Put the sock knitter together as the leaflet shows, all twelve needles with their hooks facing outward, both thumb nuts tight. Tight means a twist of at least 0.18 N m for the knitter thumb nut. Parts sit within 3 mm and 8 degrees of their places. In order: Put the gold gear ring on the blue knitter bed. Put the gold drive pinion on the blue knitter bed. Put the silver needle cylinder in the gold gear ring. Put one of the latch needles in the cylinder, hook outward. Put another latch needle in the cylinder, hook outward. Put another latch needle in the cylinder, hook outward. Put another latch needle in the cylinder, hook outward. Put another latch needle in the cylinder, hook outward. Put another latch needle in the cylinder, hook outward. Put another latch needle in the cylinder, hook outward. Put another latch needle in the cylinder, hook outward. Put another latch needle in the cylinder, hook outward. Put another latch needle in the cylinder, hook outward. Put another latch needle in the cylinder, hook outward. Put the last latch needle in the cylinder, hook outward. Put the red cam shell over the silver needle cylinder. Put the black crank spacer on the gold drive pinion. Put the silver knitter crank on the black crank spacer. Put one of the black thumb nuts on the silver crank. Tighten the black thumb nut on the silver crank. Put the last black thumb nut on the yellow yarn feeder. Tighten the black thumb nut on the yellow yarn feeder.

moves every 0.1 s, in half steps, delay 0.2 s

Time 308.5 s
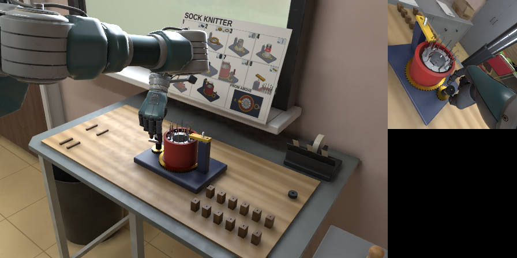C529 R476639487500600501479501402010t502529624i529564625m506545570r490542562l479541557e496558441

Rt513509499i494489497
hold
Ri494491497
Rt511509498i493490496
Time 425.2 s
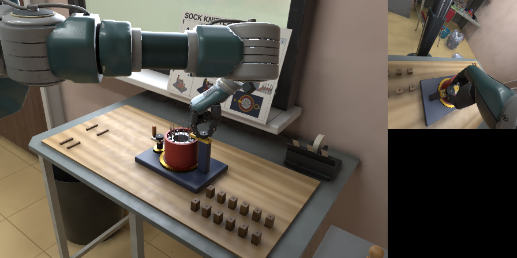C529 R510620460499600500401499486009t513530624i517562625m507545563r490543556l478542551e523543393

R497498498500518500500
Rt514533486
R497498498i505472487
hold
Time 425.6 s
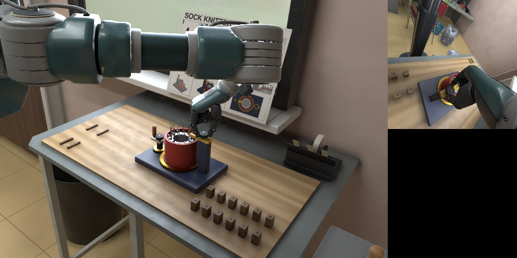C529 R510620460499600500400499498009t513530624i516562625m507545563r490543556l478542551e523543390

hold
R497498498500510500500
R498498496500518500500
R498498496500522500500
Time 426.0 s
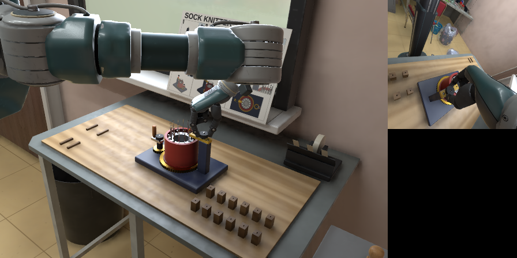C529 R510620460499600500400499499009t514530624i517562625m507545563r490543556l478542551e523543390

R496498495498520499500
Rt515533485i504471487
R497498498500506500500
R497498498
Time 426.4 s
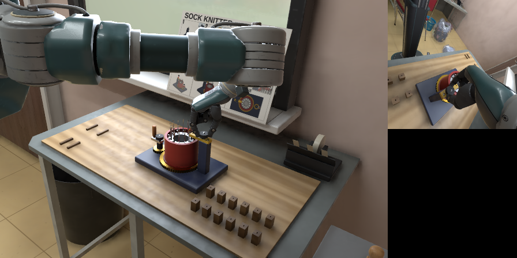C529 R510620460499600500401499511009t512530624i517562625m507545563r490543556l478542551e523543387

Rt517534485i506473488
Rt513526491i504479492
R497498498500500500500t505509498i501492498
R497498498501498498500t500499500i500501500
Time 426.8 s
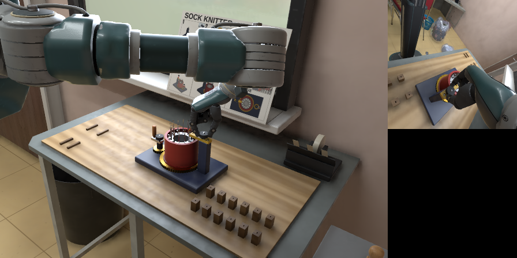C529 R510620460499600500401499512009t513530624i515562625m507545563r490543556l478542551e523543387

Rt500499500
R497498498500498500500t501498500i500502500
R497498501500496500500t501498500i500502500
R497498501500494500500t502494500i500505500m500500502r500499501l500499501
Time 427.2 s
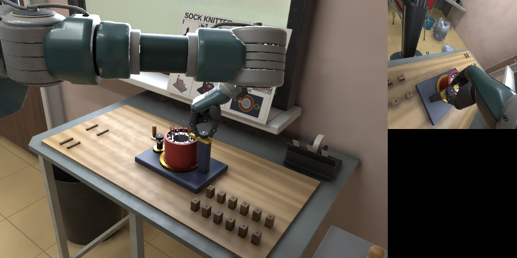C529 R510620460499600500401499511012t511528624i515564625m507545563r490543556l478542551e523543387

Rt502492500i499509500m500499505r500499502l500499504
Rt502494500i500507500m500500506r500498506l500499503
Ri500504500m500500506r500499504l501499506
Rt501500500m500500505r500499507
